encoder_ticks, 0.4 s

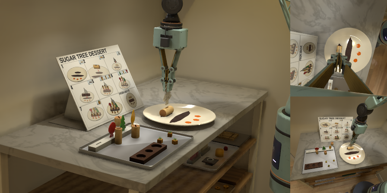R joints 1 19 125 1 36 112, 603 -11 134, 1 1 -100, -91 41 0, 1. Torso joints 19. Base. Camera 583 1933 608, 6 -96 -26, -100 -7 4
2063,2267,3466,2056,2454,3327,1,19,0,0,2048

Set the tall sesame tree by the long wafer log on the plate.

2064,2273,3471,2056,2444,3327,0,19,0,0,2048
